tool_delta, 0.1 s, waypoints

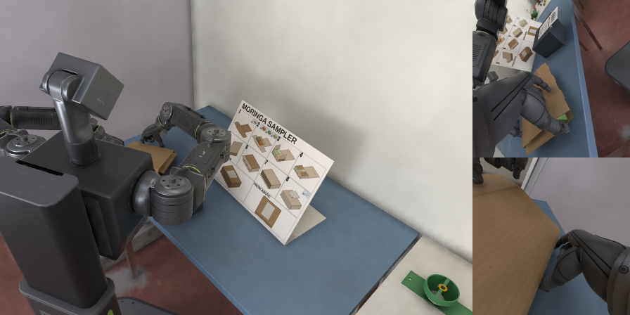R -295 882 1171, 0 100 0, -96 0 29, 48, tips 12 -2 104, 12 81 105, 5 37 63, -8 34 56, -18 33 50. L -393 850 1033, 6 98 18, -97 1 26, 48, tips 13 2 104, 13 -80 105, 5 -36 63, -8 -33 56, -18 -33 50. Base. Camera 1709, 2 62 79, 100 -4 0

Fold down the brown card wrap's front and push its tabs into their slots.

R500500500500500500499t500500500i500500500m500500500r500501500l501499499 L500500500500500500501t500500500i499499500m500500500r500500500l500500499 B501500499
